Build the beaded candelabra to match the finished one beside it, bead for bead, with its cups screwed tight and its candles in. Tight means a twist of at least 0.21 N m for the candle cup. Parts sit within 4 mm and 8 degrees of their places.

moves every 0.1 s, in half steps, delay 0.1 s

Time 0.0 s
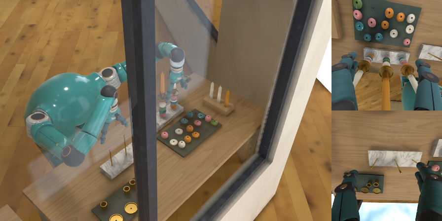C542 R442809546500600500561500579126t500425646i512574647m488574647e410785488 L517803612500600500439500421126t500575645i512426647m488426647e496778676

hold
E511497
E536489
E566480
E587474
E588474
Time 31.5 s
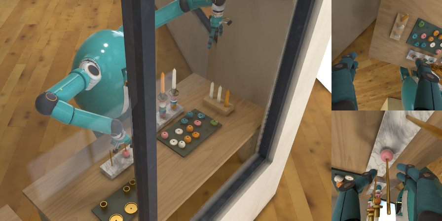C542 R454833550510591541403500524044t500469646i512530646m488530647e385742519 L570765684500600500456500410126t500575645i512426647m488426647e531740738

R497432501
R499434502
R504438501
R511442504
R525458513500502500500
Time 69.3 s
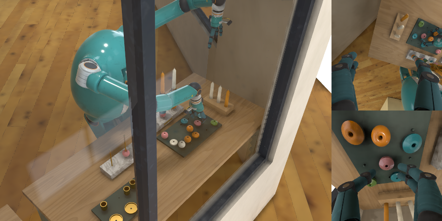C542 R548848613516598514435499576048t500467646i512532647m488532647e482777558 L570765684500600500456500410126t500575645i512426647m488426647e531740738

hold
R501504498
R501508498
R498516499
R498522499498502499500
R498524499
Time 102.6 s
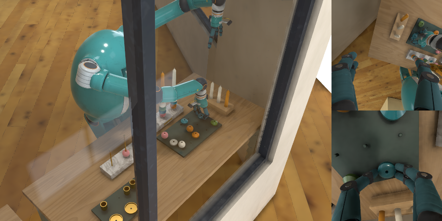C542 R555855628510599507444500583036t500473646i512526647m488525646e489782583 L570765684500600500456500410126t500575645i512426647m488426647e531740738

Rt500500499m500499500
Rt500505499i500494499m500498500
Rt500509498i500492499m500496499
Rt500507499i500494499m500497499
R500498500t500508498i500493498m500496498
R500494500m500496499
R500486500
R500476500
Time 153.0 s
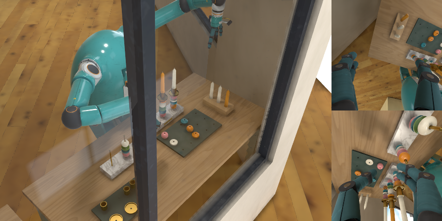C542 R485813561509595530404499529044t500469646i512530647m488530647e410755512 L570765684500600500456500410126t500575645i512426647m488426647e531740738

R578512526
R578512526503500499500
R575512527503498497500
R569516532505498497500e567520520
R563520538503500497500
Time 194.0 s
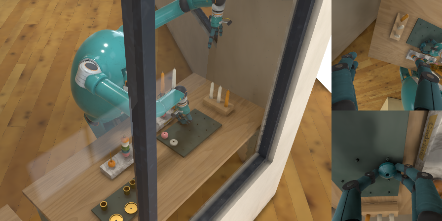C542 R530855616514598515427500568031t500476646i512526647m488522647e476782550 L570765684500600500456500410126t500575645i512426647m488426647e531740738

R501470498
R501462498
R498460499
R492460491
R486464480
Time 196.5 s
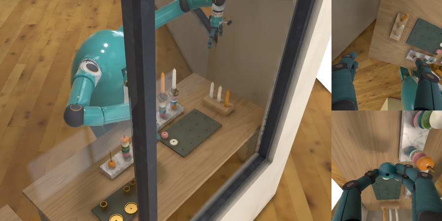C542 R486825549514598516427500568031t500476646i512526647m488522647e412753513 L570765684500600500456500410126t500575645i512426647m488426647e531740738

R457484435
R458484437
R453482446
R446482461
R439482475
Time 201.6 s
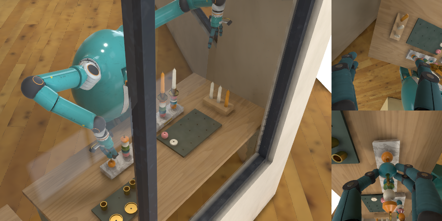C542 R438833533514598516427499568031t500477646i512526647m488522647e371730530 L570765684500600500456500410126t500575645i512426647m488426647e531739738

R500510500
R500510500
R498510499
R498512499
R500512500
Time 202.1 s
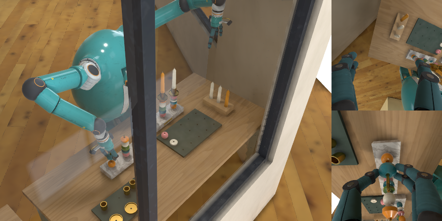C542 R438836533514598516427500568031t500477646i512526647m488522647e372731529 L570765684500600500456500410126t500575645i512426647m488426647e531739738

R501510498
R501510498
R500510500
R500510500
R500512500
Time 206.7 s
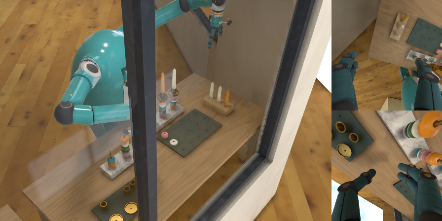C542 R480822536506600504481497598049t500467646i512533647m488532647e406751513 L570765684500600500456500410126t500575645i512426647m488426647e531740738

R550518559497514501500
R552518558497512501500
R550520559499512504500
R550520559499512504500
R551520562499512502500
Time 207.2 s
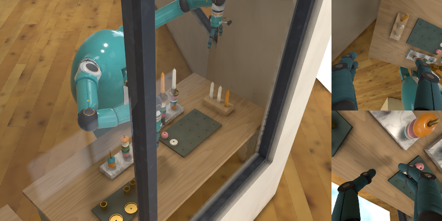C542 R493827553503600502494499600049t500467646i512533647m488532647e428760514 L570765684500600500456500410126t500575645i512426647m488426647e531740738

R552520560499512502500
R552524558499514502500e576520532
R549524556499514502500
R543522555499512502500
R535526546499510502500
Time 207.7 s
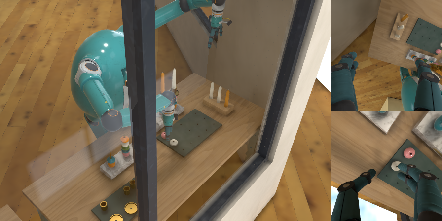C542 R508833569501600500507499600049t500467646i512533647m488532647e449767522 L570765684500600500456500410126t500575645i512426647m488426647e531740738

R531532534500508500500
R520538522
R509540511
R503538503
R500536500500500500500
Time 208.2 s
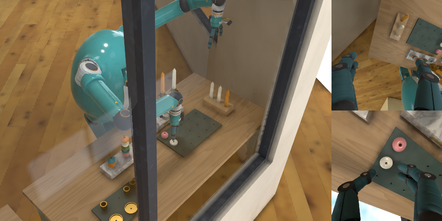C542 R515842577500600500513500599049t500467646i512533647m488532647e459773529 L570765684500600500456500410126t500575645i512426647m488426647e531740738

R501526498
R500516500
R500508500
hold
hold
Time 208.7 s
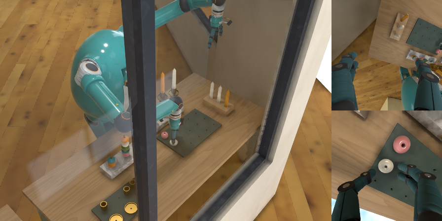C542 R515848577500600500513500599049t500467646i512533647m488532647e459777530 L570765684500600500456500410126t500575645i512426647m488426647e531740738

R500504500
R501510498
R499516497
R499522497500502500500
R499526497
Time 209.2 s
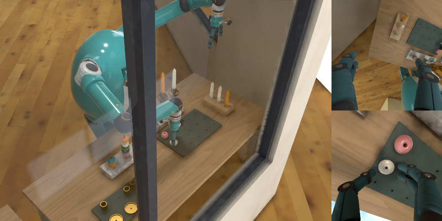C542 R515851577500600500513500599049t500467646i512533647m488532647e458778530 L570765684500600500456500410126t500575645i512426647m488426647e531740738

R499526497
R498518499
R498510499
hold
R501502498
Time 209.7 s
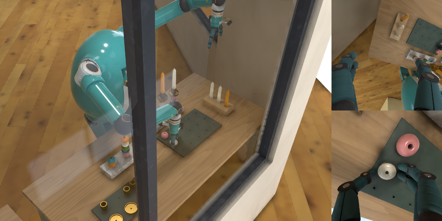C542 R514856576500600500513500599049t500467646i512533647m488532647e458781530 L570765684500600500456500410126t500575645i512426647m488426647e531740738

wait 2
Rt500505500i500495500m500495500
Rt500506500m500494500
Ri500495500
Rt500506500i500494500m500494500
Rt500506500i500495500m500494500
Rt500506500i500494500m500494500
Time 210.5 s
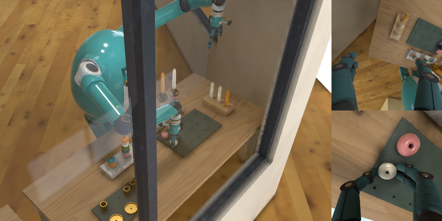C542 R514856576500600500513500599039t500472646i512527647m488527647e458781530 L570765684500600500456500410126t500575645i512426647m488426647e531740738

Rt500503499i500498499m500498499
R499502502t500506498i500496499m500496499
R499498502t500509497i500494498m500494498
R499492502t500511497i500493498m500493498
R500480500
R500470500i500492498m500493498
R500464500
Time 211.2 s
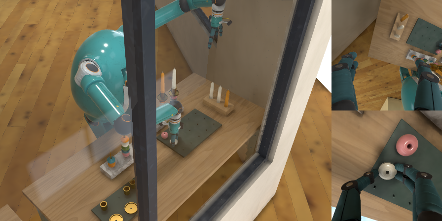C542 R514854576500600500513500599034t500474646i512525647m488525647e458780530 L570765684500600500456500410126t500575645i512426647m488426647e531740738

R499460497
R494458492500498500500
R489460484500496500500e486468485
R475466473500492500500
R466470463500488500500
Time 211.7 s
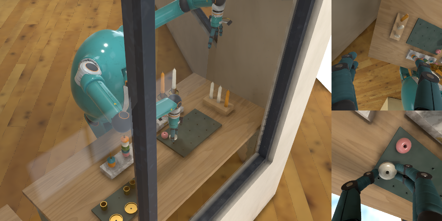C542 R513843574500600500512500599034t500474646i512525647m488525647e456774527 L570765684500600500456500410126t500575645i512426647m488426647e531740738

R457472454500484500500
R454472449500482500500
R453472446499482502500
R453474446499482502500
R453474444500482500500
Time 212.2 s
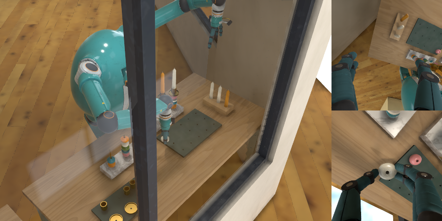C542 R501835562500600500497500600034t500474646i512525647m488525647e441766518 L570765684500600500456500410126t500575645i512426647m488426647e531740738

R453472444500484500500
R453474444499484502500
R453478444499482502500
R453476444500482500500
R453474446500482500500
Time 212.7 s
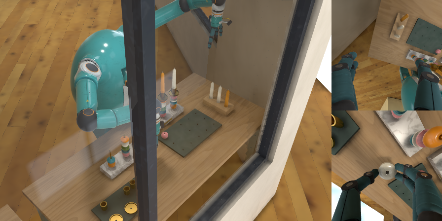C542 R488828546500600500480500598034t500474646i512525647m488525647e422758513 L570765684500600500456500410126t500575645i512426647m488426647e531740738

R450474447499482502500
R449474451499482502500
R446474459500480500500
R441478468500478500500
R434482482500474500500
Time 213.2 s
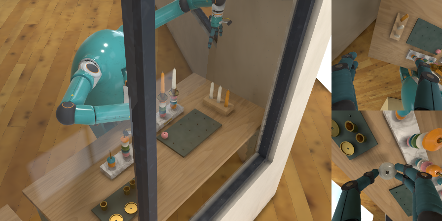C542 R474821533500600500463500593034t500474646i512525647m488525647e403749514 L570765684500600500456500410126t500575645i512426647m488426647e531740738

R430484495501470503500
R427484503499468502500
R424486506500470500500
R423484508500470500500
R426484507500468500500
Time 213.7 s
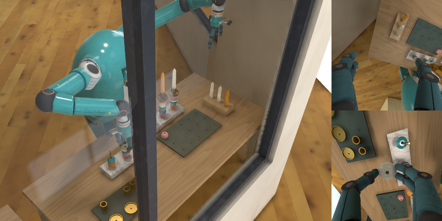C542 R455816531500600500439500579034t500474646i512525647m488525647e383738521 L570765684500600500456500410126t500575645i512426647m488426647e531740738

R436490508502472501500e443468544
R449498506501478503500
R465504505500484500500
R478508503500490500500
R489508501
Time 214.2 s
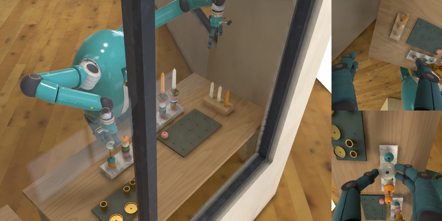C542 R439815533500600500422500563034t500474646i512525647m488525647e369729532 L570765684500600500456500410126t500575645i512426647m488426647e531740738

R498508499
hold
hold
R500500500
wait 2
R500504500
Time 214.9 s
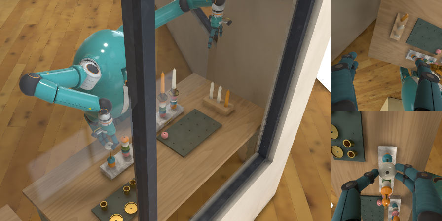C542 R438816533500600500421500561034t500474646i512525647m488525647e369729532 L570765684500600500456500410126t500575645i512426647m488426647e531740738

R500510500
R500512500
R500510500
R500510500
R500512500
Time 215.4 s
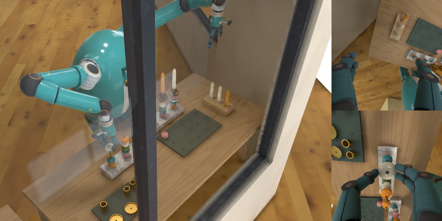C542 R438818533500600500421500561034t500474646i512525647m488525647e370729532 L570765684500600500456500410126t500575645i512426647m488426647e531740738

R500512500
R500510500
R500510500
R500512500
R500512500
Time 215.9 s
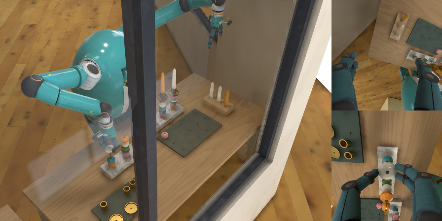C542 R438822533500600500421500561034t500474646i512525647m488525647e371730531 L570765684500600500456500410126t500575645i512426647m488426647e531740738

R500510500
R500510500
R500512500
R500512500
R500510500
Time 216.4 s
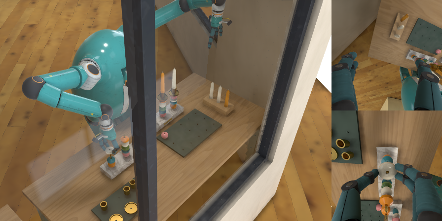C542 R438825533500600500421500561034t500474646i512525647m488525647e372731529 L570765684500600500456500410126t500575645i512426647m488426647e531740738

R500510500
R498512499
R498512499
R500510500
R500512500
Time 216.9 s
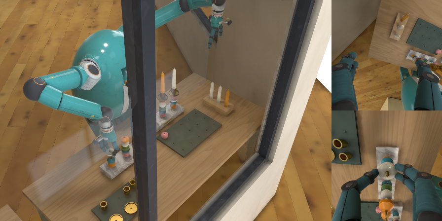C542 R438828533500600500421500561034t500474646i512525647m488525647e373731528 L570765684500600500456500410126t500575645i512426647m488426647e531740738

R500512500
R501510498
R500510500
R500512500
R500512500
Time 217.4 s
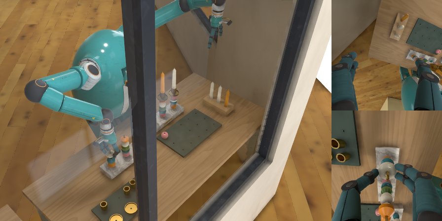C542 R438831533500600500421500561034t500474646i512525647m488525647e375733527 L570765684500600500456500410126t500575645i512426647m488426647e531740738

R500510500
R498510499
R498512499
R500512500
R500512500
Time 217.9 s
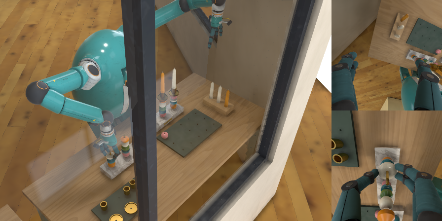C542 R438834533500600500421500561034t500474646i512525647m488525647e376734526 L570765684500600500456500410126t500575645i512426647m488426647e531740738

R500510500
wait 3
Rt500505498i500496499m500496499
Rt500501500i500499500m500499500
Rt500498500i500502500m500502500
Rt500497500i500503500m500503500
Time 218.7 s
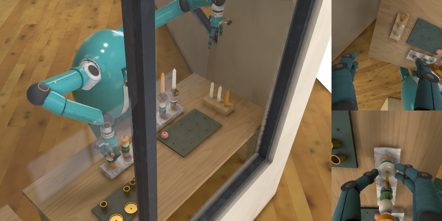C542 R438836533500600500421500561036t500473646i512526647m488525647e377735525 L570765684500600500456500410126t500575645i512426647m488426647e531740738

Rt500496500i500504500m500504500
Ri500504500m500504500
Ri500502500m500502500
Rm500501500
R500502500
hold
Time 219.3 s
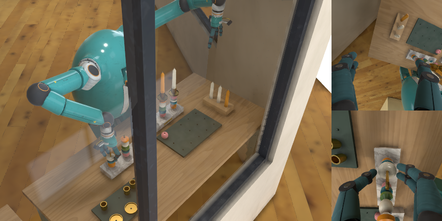C542 R438836533500600500421500561044t500469646i512530647m488530647e377735525 L570765684500600500456500410126t500575645i512426647m488426647e531740738

hold
hold
R501492498
R499482497
R498468499
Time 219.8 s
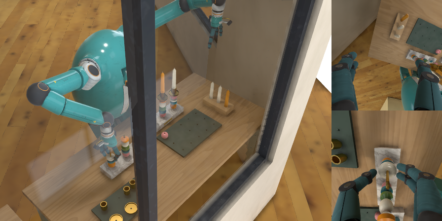C542 R438835533500600500421500561044t500469646i512530647m488530647e377735525 L570765684500600500456500410126t500575645i512426647m488426647e531740738

R498454499
R500442500
R504438501
R515446499503498499500
R529458495505496497500
